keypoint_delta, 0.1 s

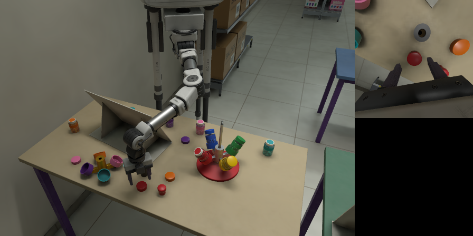R -171 871 751, 0 100 0, 93 0 36, 68. Base. Camera 926, -1 59 81, 100 2 0

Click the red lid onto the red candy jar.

R501510499 B500500500
